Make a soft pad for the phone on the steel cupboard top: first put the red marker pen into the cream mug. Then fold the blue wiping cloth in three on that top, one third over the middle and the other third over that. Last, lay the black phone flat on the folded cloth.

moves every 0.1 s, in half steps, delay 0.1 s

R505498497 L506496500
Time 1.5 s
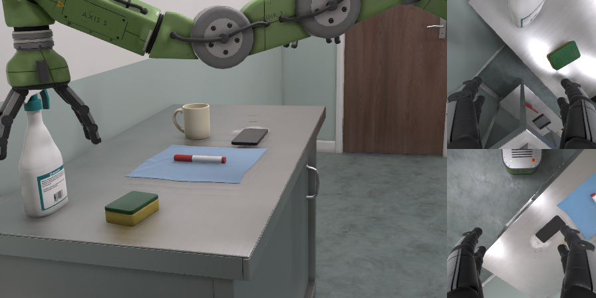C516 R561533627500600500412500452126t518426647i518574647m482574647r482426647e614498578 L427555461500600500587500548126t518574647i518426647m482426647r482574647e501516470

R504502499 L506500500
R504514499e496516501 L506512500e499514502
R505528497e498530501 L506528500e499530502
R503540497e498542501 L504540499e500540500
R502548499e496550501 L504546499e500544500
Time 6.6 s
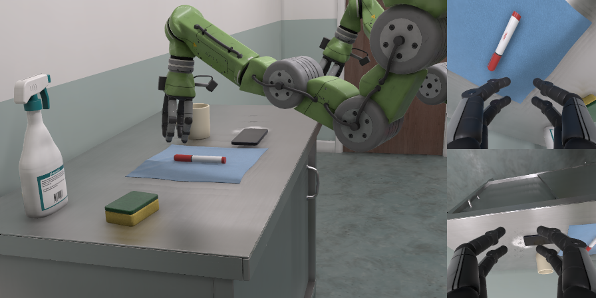C516 R568567631461591516461500408052t518466646i518534647m482534647r482466647e631557573 L469579560485599496522499402036t518526646i518474646m482474646r482526646e535543517

Re514466479 L499528558502536501500
Re514466479 L498530549501536502500
Re514466479 L497530539503536503500
Re514466479 L497528530504538501500
Re514466479 L498524520502534501500
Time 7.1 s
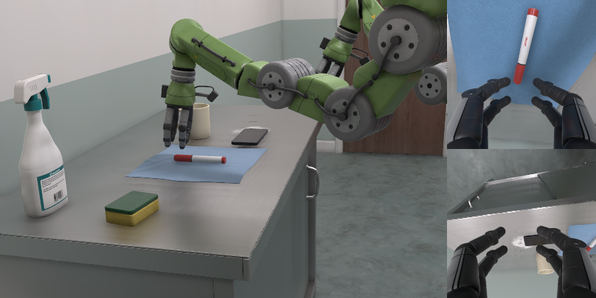C516 R568567631461591516461500408052t518466646i518534647m482534647r482466647e631557573 L468587576484599501487499401036t518526646i518474646m482474646r482526646e533545525

Re514466479 L500514508502520501500
Re514466479
Re514466479
Re514466479 L502498499500500500500
Re514466479
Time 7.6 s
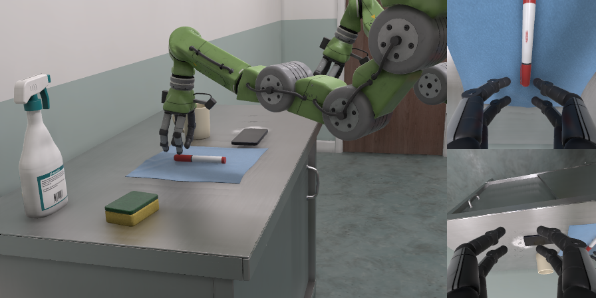C516 R568567631461591516461500408052t518466646i518534647m482534647r482466647e631557573 L467591580485599505471500404036t518526646i518474646m482474646r482526646e532547525

Re514466479
Re514466479
Re514466479
Re518464480 L505496497
R505498497 L506496495
hold
Re518466480
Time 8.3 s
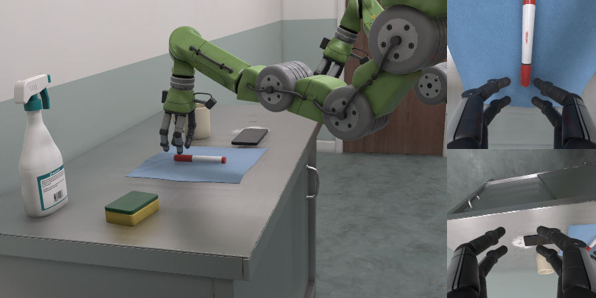C516 R568567631461591516461500408052t518466646i518534647m482534647r482466647e631557573 L468591579485599505471500404036t518526646i518474646m482474646r482526646e532547525

Re514466479
Re514466479
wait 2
L500512492500498500500i500501500m500501500r500499500
L498526487500494500500t500495499i500508498m500508498r500492498
L499526489t500499500i500502500m500502500r500498500
L501516496t500496501i500504501m500504501r500496501
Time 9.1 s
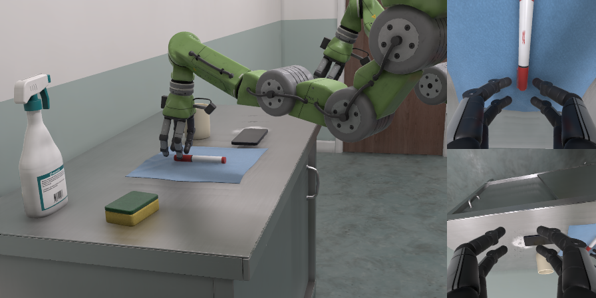C516 R569567631461591516461500408052t518466646i518534647m482534647r482466647e631557573 L467594578485599504474500403030t518524646i518478646m482478646r482522646e532549524

L502508499t500497501i500502501m500502501r500498501
Lt500498499i500503499m500503499r500497499
Lt500489496i500516494m500516494r500484494
Lt500498500i500502500m500502500r500498500
Lt500498502i500501502m500501502r500499502
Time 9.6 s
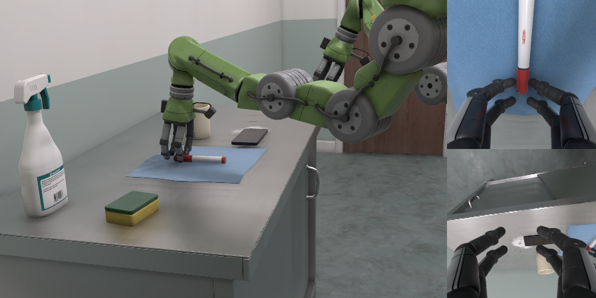C516 R569567631461591516461500408052t518466646i518534647m482534647r482466647e631557573 L467596578485599504474500403016t518518645i518485644m482486644r482514644e532550524

L502496499t500502501i500497502m500495503r500505503
L502488499t500491497i500514496m500513496r500487496
L503478497501500502500t500481491i500527487m500527487r500473487
L505462497502500513500t500478489i500531483m500531483r500469483
L507454498504500520500t500488495i500517491m500517491r500483491
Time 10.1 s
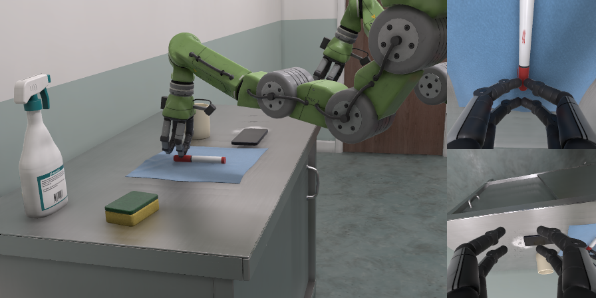C516 R568567631461591516461500408052t518466646i518534647m482534647r482466647e631557573 L467593577483598505474500403000t518508642i518497641m482495642r482505642e533550524

L507466498504500514500t500492497i500511495m500515493r500485493
Lt500507504i500489505m500491504r500509504
Lt500506504i500489505
hold
hold
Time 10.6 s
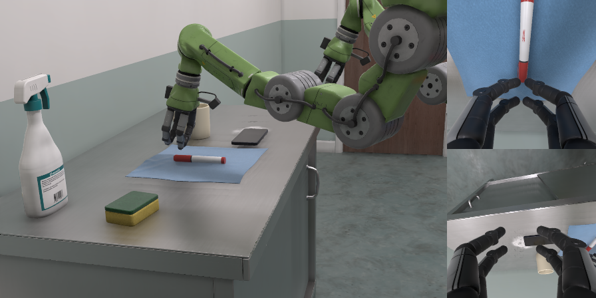C516 R569567631461591516461500408052t518466646i518534647m482534647r482466647e631557573 L467588577475597507474500403008t518513646i518489645m482488645r482512645e536551522

hold
L503502497499500496500t500506500i500494501m500494501r500506501
L501508496497500491500t500510500i500490500m500490500r500510500
L501510496495500488500i500491500m500491500r500509500
L501510496497502489500
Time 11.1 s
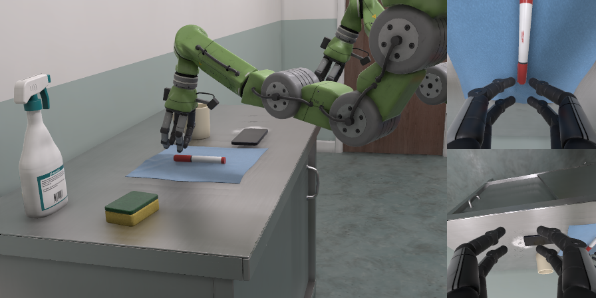C516 R569567631461591516461500408052t518466646i518534647m482534647r482466647e631557573 L467589577480598505474500403025t518521647i518480646m482480646r482520646e535550523

L501518496498502493500
L503526497
L504522499
L502516499
L502514499
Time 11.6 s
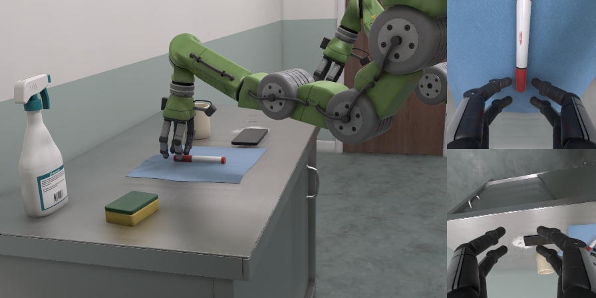C516 R568567631461591516461500408052t518466646i518534647m482534647r482466647e631557573 L467595577484599504473499404031t518524647i518476646m482476646r482524646e533550523

L502512499
L502506499
hold
hold
L502500499t500497500i500501501m500502500r500498500
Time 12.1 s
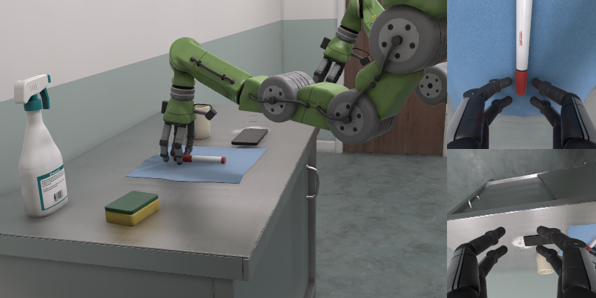C516 R569567631461591516461500408052t518466646i518534647m482534647r482466647e631557573 L467597577484599504473500404031t518524646i518477646m482476646r482524646e533552523

L502496499t500495499i500506499m500506499r500494499
L502496499500500500500t500487496i500519494m500519494r500481494
Lt500479491i500531486m500531486r500469486
Lt500480491i500527486m500528486r500472486
Lt500484494i500520492m500512495r500488495
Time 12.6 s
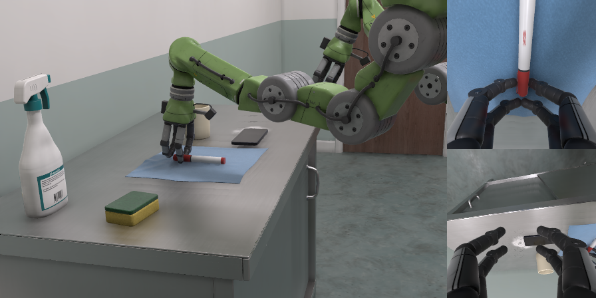C516 R568567631461591516461500408052t518466646i518534647m482534647r482466647e631557573 L467597577484599504473500404014t518517645i518486644m482495640r482505640e533552523

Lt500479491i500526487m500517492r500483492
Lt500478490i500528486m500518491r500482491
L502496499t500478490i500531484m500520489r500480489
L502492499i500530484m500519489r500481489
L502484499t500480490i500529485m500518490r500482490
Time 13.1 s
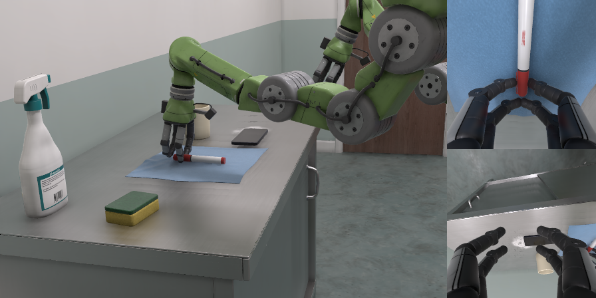C516 R568567631461591516461500408052t518466646i518534647m482534647r482466647e631557573 L467596577484599504473500404014t518515645i518485644m482495641r482505641e533552523

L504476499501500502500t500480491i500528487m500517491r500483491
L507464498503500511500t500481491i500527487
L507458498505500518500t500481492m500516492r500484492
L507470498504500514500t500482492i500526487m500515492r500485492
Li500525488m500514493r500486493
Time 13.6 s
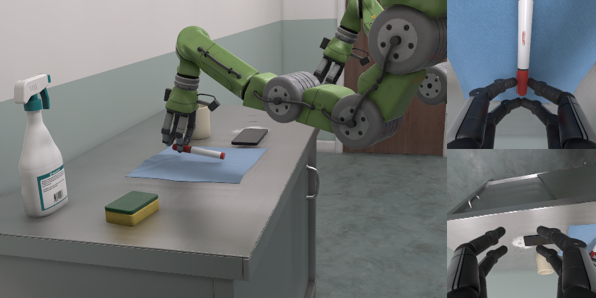C516 R569567631461591516461500408052t518466646i518534647m482534647r482466647e631557573 L467588577476597507473500404014t518515645i518485645m482495642r482505642e536552522

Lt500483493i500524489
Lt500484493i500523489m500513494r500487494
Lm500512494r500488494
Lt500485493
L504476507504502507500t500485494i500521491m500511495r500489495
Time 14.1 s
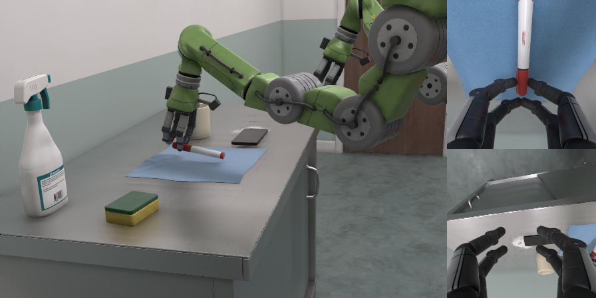C516 R568567631461591516461500408052t518466646i518534647m482534647r482466647e631557573 L467588577475597507473500404014t518515646i518485645m482495642r482505642e536552522

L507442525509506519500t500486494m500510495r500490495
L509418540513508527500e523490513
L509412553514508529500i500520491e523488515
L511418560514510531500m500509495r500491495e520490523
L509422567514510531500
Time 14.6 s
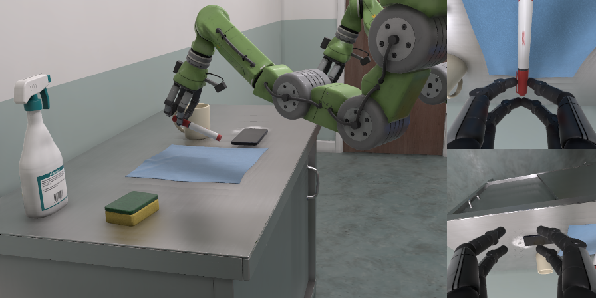C516 R569567631461591516461500408052t518466646i518534647m482534647r482466647e631557573 L468571587456588518467503406014t518516646i518485645m482494642r482506642e541551524

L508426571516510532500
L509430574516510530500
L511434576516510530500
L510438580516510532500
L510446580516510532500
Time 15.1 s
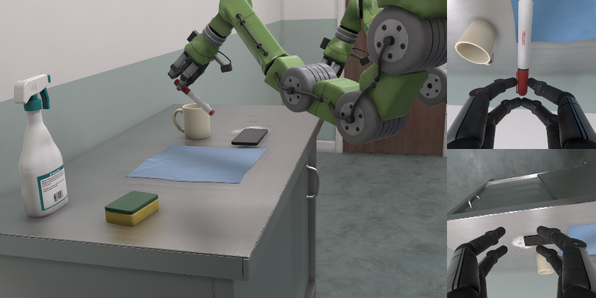C516 R569567631461591516461500408052t518466646i518534647m482534647r482466647e631557573 L469551608436570534457505410014t518516646i518485645m482494642r482506642e545549532

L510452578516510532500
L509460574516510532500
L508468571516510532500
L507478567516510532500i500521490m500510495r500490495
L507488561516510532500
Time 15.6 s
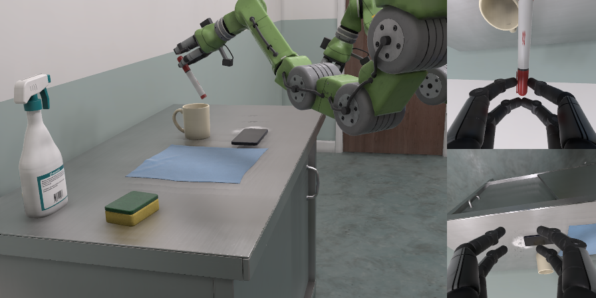C516 R569567631461591516461500408052t518466646i518534647m482534647r482466647e631557573 L471540630423544547449503414014t518516646i518485645m482494642r482506642e549550539

L506500550516512532500
L506510543518512532500
L506514529513508525500
L505508512
hold
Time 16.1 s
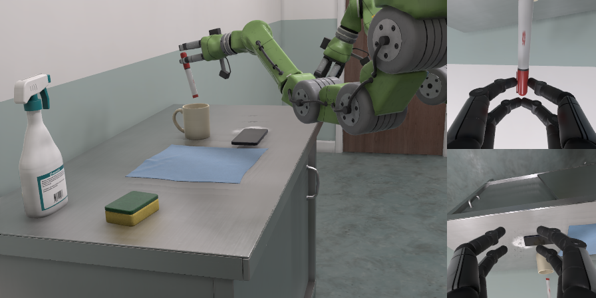C516 R569567631461591516461500408052t518466646i518534647m482534647r482466647e631557573 L472540642420518557442500419014t518516646i518485645m482494642r482506642e552558541

hold
hold
hold
L501500498
L499500498
hold
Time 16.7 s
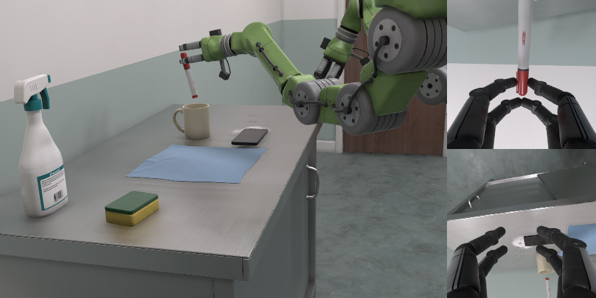C516 R569567631461591516461500408052t518466646i518534647m482534647r482466647e631557573 L472540642420517557442500419014t518516646i518485645m482494642r482506642e552559541

hold
hold
L506530495
L508562494
L509580492
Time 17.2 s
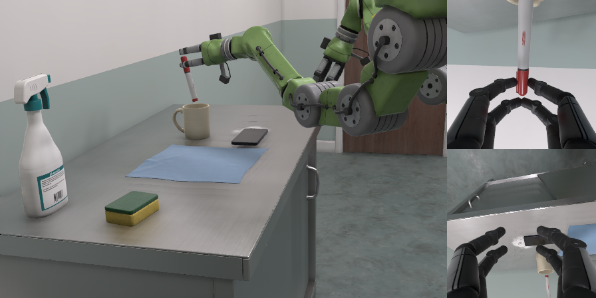C516 R569567631461591516461500408052t518466646i518534647m482534647r482466647e631557573 L472545641420518557442499419014t518516646i518485645m482494642r482506642e553560540

L509580492
L509576492
L508560494
L506544493
L506528495
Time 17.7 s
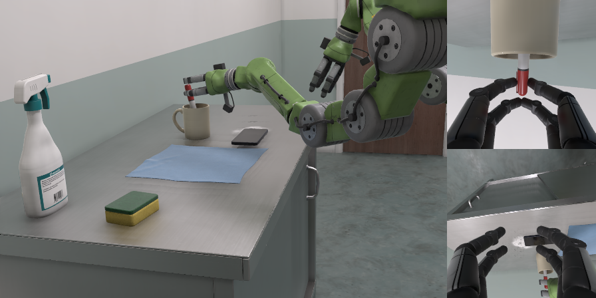C516 R569567631461591516461500408052t518466646i518534647m482534647r482466647e631557573 L474564640420517557442500419014t518516646i518485645m482494642r482506642e555570536

L503510497
L502502499500502500500
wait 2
L501498496
hold
Lt500493498i500511496m500505498r500495498
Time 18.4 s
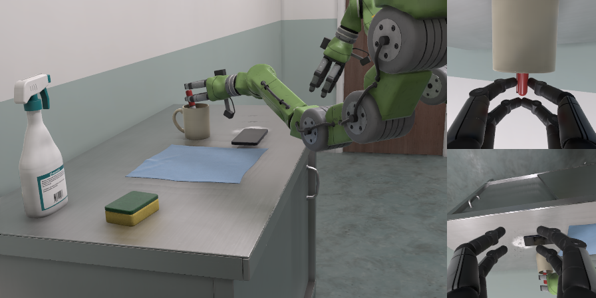C516 R569567631461591516461500408052t518466646i518534647m482534647r482466647e631557573 L474567640421517558441500419014t518516646i518485645m482494642r482506642e556572535

Lt500499500i500501500m500501500r500499500
Lt500501500i500499500m500499500r500501500
Lt500501499i500498500m500499500r500501500
Lt500502500i500498500m500498500r500502500
Lt500502500i500498500m500497500r500503500
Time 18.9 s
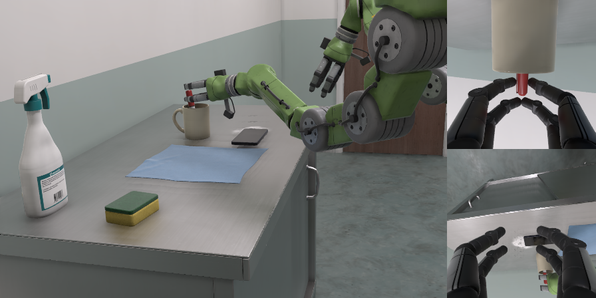C516 R569567631461591516461500408052t518466646i518534647m482534647r482466647e631557573 L474567640420517558441500419018t518518646i518483646m482493643r482507643e556572535

Lt500502500i500498500
Lm500493502r500507502
Lt500501500i500498501m500491503r500509503
Li500498501m500491503r500509503
L511490491499498498500t500505501i500494501m500489502r500511502
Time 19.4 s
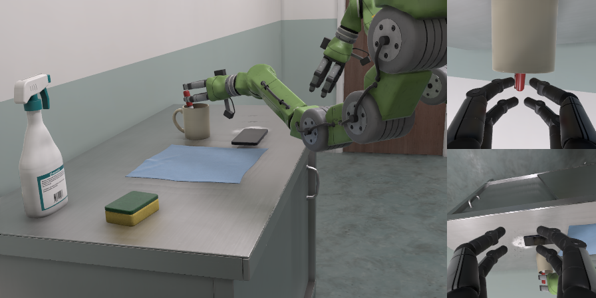C516 R569567631461591516461500408052t518466646i518534647m482534647r482466647e631557573 L474567640420517558441500419023t518520646i518481646m482486644r482514644e556572535

L532478476495494488500t500511500i500489500m500486501r500514501
L545472461492492483500t500513500i500487500m500486501r500514501
L546474449491492483500t500509500
L539482439489492480500
L534488429489490480500
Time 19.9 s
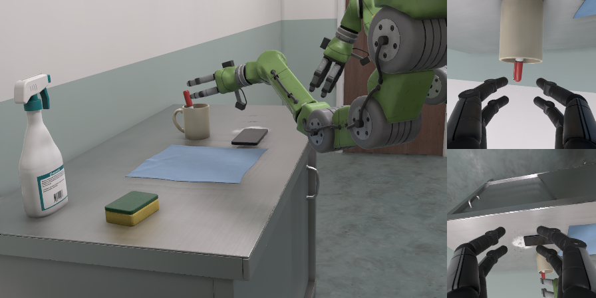C516 R569567631461591516461500408052t518466646i518534647m482534647r482466647e631557573 L482563632420528553445501417049t518533646i518468647m482469647r482531647e560573532

L529494417489490480500
L524502405489490480500m500499500r500501500
R488504486501498502500 L520506397490490478500
R461514463503498505500 L521506396490490478500
R443520447503498505500 L520508397489490480500
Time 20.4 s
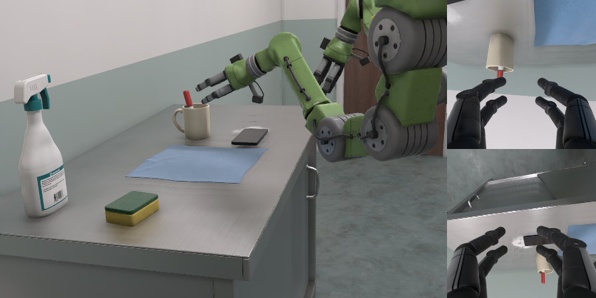C516 R566568629460590516461500408052t518466646i518534647m482534647r482466647e630559571 L490563606424549543452504412051t518534647i518466646m482466647r482534647e564576519

R436522441503496505500 L519514399487490480500
R437522444504496507500 L518518405489490480500
R439524446504498507500 L517522409491492483500
R439522444502498507500 L518528411490492485500
R437522444502496507500 L519532414490492485500
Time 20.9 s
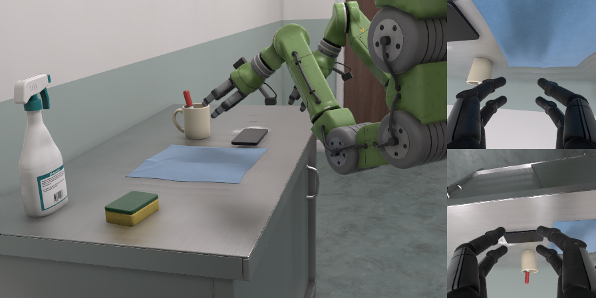C516 R550574616456588518464501407052t518466646i518534647m482534647r482466647e624565564 L495568582430563534458503409051t518534647i518466646m482466647r482534647e566578509

R437522444502496509500 L519534416492492485500
R439522444502496509500 L516536417492492485500
R439522444502496507500 L517536415490492485500
R439522444504498507500 L519536416490492485500
R444524450504498507500 L516540424492492485500
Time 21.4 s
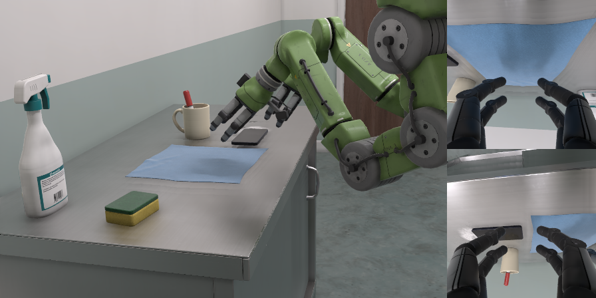C516 R532580601450585518467500406052t518466646i518534647m482534647r482466647e618570556 L500577560438574525464502407051t518534647i518466646m482466647r482534647e571581495

R452530457502496509500 L513542435492494485500
R464540466502496507500 L512550447493494488500e526500462
R475548478e503512488 L511554462e528512462
R486544485e507514490 L509548476e520520475
R495530494e504516495 L505530489e507510490
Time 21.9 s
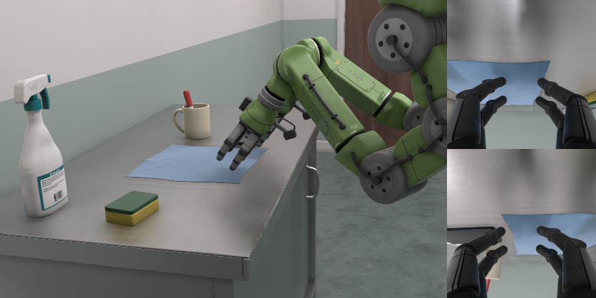C516 R519590590446582518469501405052t518466646i518534647m482534647r482466647e616574550 L503590543445582519469501405051t518534647i518466646m482466647r482534647e578584483

R502518499e502506501 L502518499e503508497
R504512501 L502514501
R504510501 L502510499
hold
hold
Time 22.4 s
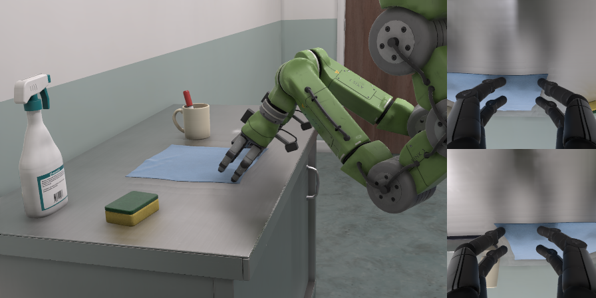C516 R519595589445581518469500405052t518466646i518534646m482534647r482466647e617576549 L503595542445581519469501405051t518534646i518466646m482466647r482534647e579586481

R501508496t500503500i500498500m500497500r500503500 L503510503t500498500i500502501m500503500r500497500
R500508492i500495499m500494499r500506499 L504510507t500497500i500505500m500506499r500494499
R499508489t500509498i500487498m500486497r500514497 L505510510t500490498i500512498m500513497r500487497
R499508489t500515497i500480496m500480495r500520495 L505510510t501484497i500519496m500520495r500480495
R499508489t500515496i500481495m500481495r500519495 L505510510t501484496i500519495m500519495r500481495
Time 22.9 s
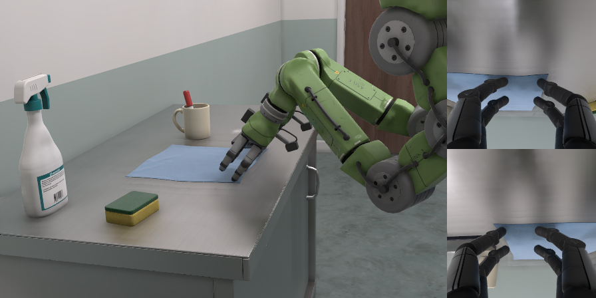C516 R518595588445581518469500405044t518469646i518529645m482528646r482472646e617576549 L504595543445581518469501405044t518531646i518471646m482472646r482528646e579586482

R500506492t500513497i500484496m500486496r500514496 L505508510t501487497i500516496m500515496r500485496
R499504489t500510498i500489497m500490497r500510497 L505506510t500490498i500511497m500510497r500490497
R499502489t500508499i500492499m500493499r500507499 L505504510t500492499i500508499m500507499r500493499
R499502489t500506499i500494499m500494499r500506499 L505504510t500493499i500506499m500506499r500494499
R499500489t500505500i500495500m500493499r500507499 L507502511t501494500i500505499m500506499r500494499
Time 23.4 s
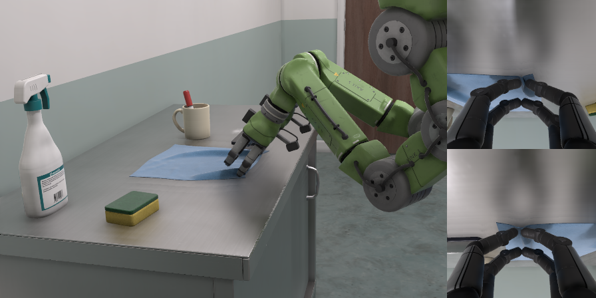C516 R517596585445582519469501405001t518488642i518506640m482507640r482493640e617576547 L504596546445582518469500405003t518512642i518493640m482493640r482507640e578586483

R499500489t500505500i500495499m500492498r500508498 L507502511t501494499i500506498m500507498r500493498
R499500489t501506499i500494498 L505502510t501494499i500507498m500508498r500492498
Rt501507499i500493498m500491497r500510497 L504502507t500493498i500508497
R501500496t500507498i500492498m500490496r500510496 L505502506i500509497m500509497r500491497
Rt500507498m500489496r500511496 Lt500492498m500510496r500490496
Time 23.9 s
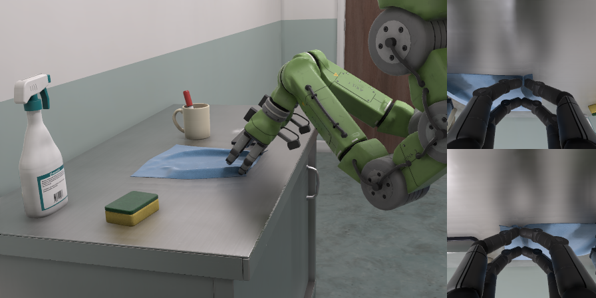C516 R517596583445582519469501405000t518492643i518504641m482506642r482494642e617576546 L505596548445582518469500405001t518510643i518494642m482494642r482506642e577586484

Rt500507497i500492497 Li500510497
Ri500492496 Lt501491497i500510496
Rt500508497i500490496m500487495r500512495 Li500511495m500511495r500489495
Rm500487494r500513494 Lt501490496
Rt500509497
Rt500509496i500489495m500486494r500514494
Rt500510496 Li500512495
R502502501 L502502501
R502496501m500486493r500515493 L502498501
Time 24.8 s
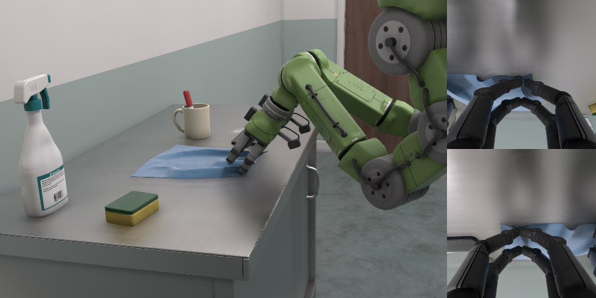C516 R517595582445582518469501405000t518493645i518504643m482505644r482494644e616576546 L506595549445582518469500405000t518510644i518494643m482494643r482506643e577586485

R502490501i500488494m500485492 L500492500m500512495r500488495
R499482502t500508496i500490495m500488494r500513494 L498482499
R496474505t500504499i500496499m500493498r500507498 L496474499t500494498i500507498m500507498r500494498
R494472505t500503499i500497500m500495498r500505498 L494474500t500497500i500502500m500502500r500498500
R495474503t500504499i500496499m500494498r500506498 L494476500t500497499
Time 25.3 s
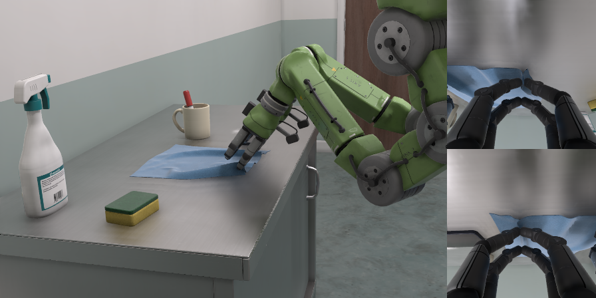C516 R516592583445582518469501405000t518492645i518504644m482506645r482494645e615574547 L504592549445582518469500405001t518510645i518493644m482494644r482506644e576585486

R499484502t500506497i500493497m500491496r500509496 L496484499t500496499i500503499m500504499r500496499
Rt500503501i500500502m500498501r500502501 Li500504499
Lt500495498
Rt500503501i500499502m500498501 Lr500495498
Rt500506497i500493497m500492496r500508496 Li500505498m500505498
